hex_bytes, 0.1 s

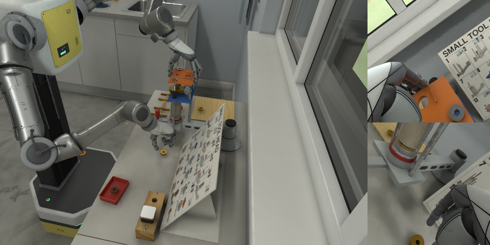R -43 766 823, -1 100 0, 94 1 33, 27, tips 14 20 134, 16 81 135, 7 47 80, -11 43 71. L 23 506 957, -4 100 -4, -98 -3 20, 90, tips 10 1 134, 25 -107 136, 7 -104 136, -11 -106 132. Base. Camera 816, 3 61 79, 100 -5 0

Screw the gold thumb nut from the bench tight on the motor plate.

800800800800800800BC88008008008008008008008008008008008007FC80180C800800800460800800800800800800800800800800800800800800800
